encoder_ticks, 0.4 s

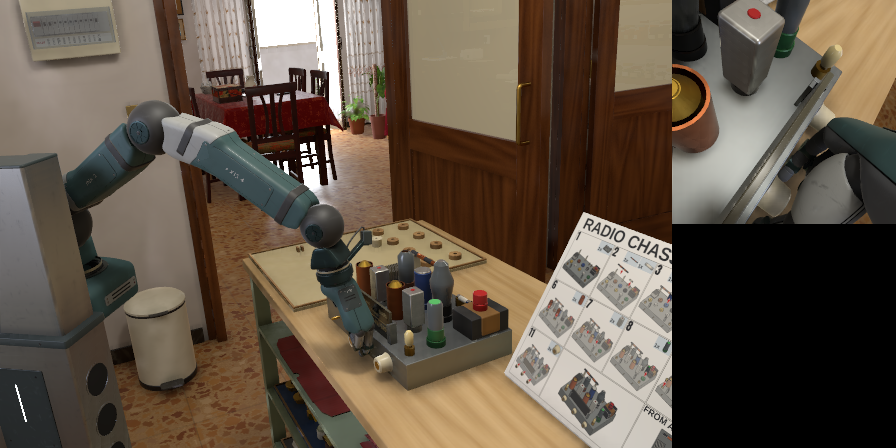R joints 97 48 77 44 47, 18 -619 851, 47 20 -86, -66 -57 -49, 27, tips 16 18 125, 15 76 125, 6 44 71. Torso joints 575. Base. Camera -973 -883 1422, 91 26 -32, 25 -97 -8
3153,2594,2926,2552,2584,27,16,18,125,15,76,125,6,44,71,575,0,0,2048

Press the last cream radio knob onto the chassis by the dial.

3155,2588,2935,2549,2584,27,15,18,125,15,76,125,6,44,74,575,0,0,2048
